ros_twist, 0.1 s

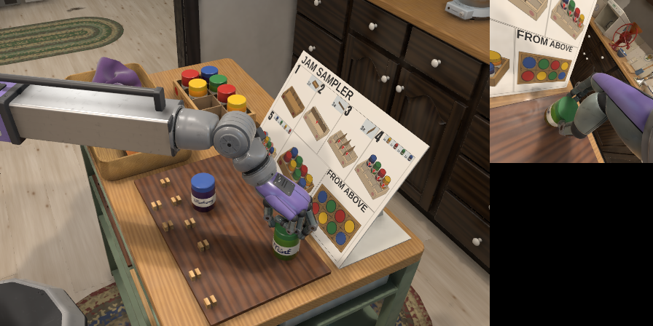R 533 -728 86, 0 0 -100, 41 -91 0, 47, tips 15 14 122, 24 77 123, 6 77 123, -8 32 78, -18 32 70. Base. Camera 5 -1121 769, 55 55 -63, 71 -70 2

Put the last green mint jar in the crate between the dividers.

twist: {linear: {x: 0.000, y: 0.000, z: 0.000}, angular: {x: 0.00, y: 0.00, z: 0.00}}
gripper: {position: 0.030}
thumb: {thumb_x: 0.007, thumb_y: 0.047, thumb_z: -0.014}
index: {index_x: -0.003, index_y: -0.027, index_z: -0.001}
middle: {middle_x: 0.000, middle_y: -0.021, middle_z: -0.006}
ring: {ring_x: 0.000, ring_y: 0.000, ring_z: 0.000}
little: {little_x: 0.000, little_y: 0.000, little_z: 0.000}
cmd_vel: {linear: {x: 0.000, y: 0.000}, angular: {z: 0.00}}
